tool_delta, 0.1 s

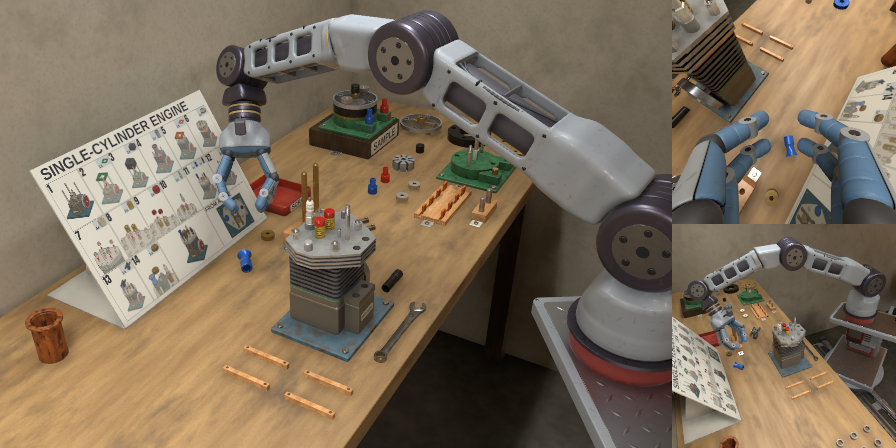R -161 616 1088, 4 79 -61, -100 0 -6, 31, tips 18 -24 146, 18 23 147, -18 23 146, -18 -24 147. Base. Camera 761, 0 52 86, 100 0 0

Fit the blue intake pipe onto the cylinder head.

R459506540501508478501t500500500i500501500m500500500r500500500 B500500500
